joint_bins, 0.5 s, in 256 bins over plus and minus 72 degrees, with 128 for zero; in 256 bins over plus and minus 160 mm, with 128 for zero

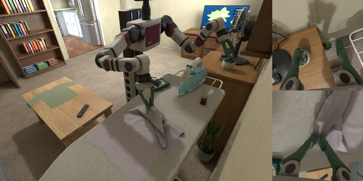R joints 12 76 89 -112 83 25, 428 -475 898, 31 -13 -94, -38 -93 0, 2. L joints 50 9 100 12 -109 13, 605 194 991, 62 -11 -78, -11 -99 5, 100. Torso joints 685. Camera 765 -923 1367, -56 60 -57, 76 65 -6

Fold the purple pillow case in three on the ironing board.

129 131 128 131 129 128 0 128 128 128 128 128 128 255 128
